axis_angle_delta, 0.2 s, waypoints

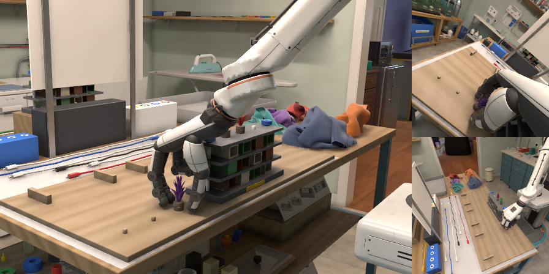R 520 273 885, 1 0 -100, 100 9 1, 41, tips 21 35 177, 34 97 178, 9 98 178, -14 57 94, -30 56 84. Base. Camera -74 975 1233, 59 -78 -23, -79 -61 3

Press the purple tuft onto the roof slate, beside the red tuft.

position: 0.0 0.0 0.0; gripper: 3.2; thumb: 0.0 0.4 0.0; index: 0.0 -0.6 0.0; middle: 0.0 -0.6 0.0; little: 0.0 0.0 0.0
